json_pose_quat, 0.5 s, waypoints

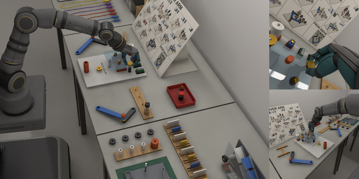R 575 65 63, 0 1 -100, 100 -6 0, 18, tips 12 22 105, 19 53 105, 3 52 105. Camera 353 -1159 1134, 14 69 -71, 99 -16 4
{"arm": {"position": [0.575, 0.065, 0.063], "rotation": [0.003, -0.727, -0.687, -0.002], "gripper": 0.018, "thumb": [0.012, 0.022, 0.105], "index": [0.019, 0.053, 0.105], "middle": [0.003, 0.052, 0.105]}}

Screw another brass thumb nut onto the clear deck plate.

{"arm": {"position": [0.577, 0.065, 0.063], "rotation": [-0.001, -0.891, -0.454, -0.002], "gripper": 0.000, "thumb": [0.016, 0.041, 0.099], "index": [0.017, 0.043, 0.102], "middle": [0.004, 0.047, 0.103]}}
